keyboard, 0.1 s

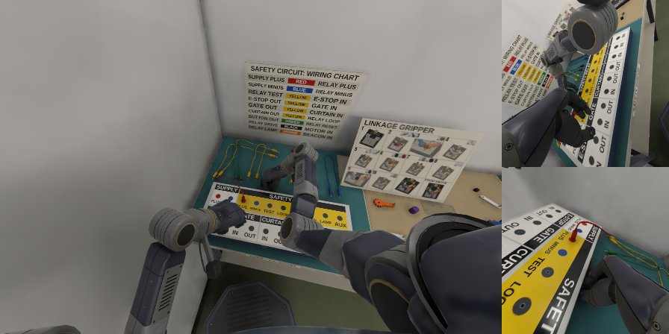R 78 691 407, -5 96 -27, -98 0 20, 0, tips 14 38 125, 17 50 125, 7 44 74, -10 40 66, -21 39 59. L -60 553 204, -7 99 14, -83 2 -55, 24, tips 15 -27 124, 24 -66 125, 6 -66 125, -10 -40 66, -22 -39 59. Base. Head -11 52. Camera 707, 0 78 62, 100 0 0

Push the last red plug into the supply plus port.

R> a6 w5 L> x1
